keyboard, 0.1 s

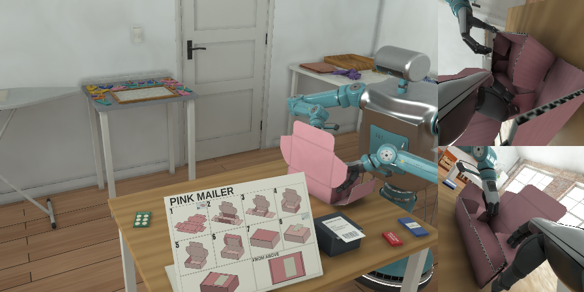R 415 714 1509, -14 90 -41, -29 -44 -85, 71, tips 10 -11 123, 20 75 126, 5 74 125. L 454 745 1290, -52 79 -34, 56 1 -83, 0, tips 15 -38 124, 21 -50 125, 4 -50 125. Base. Camera 801, 1 41 91, 100 -1 0

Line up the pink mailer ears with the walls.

R> d1 s1 e4 x1
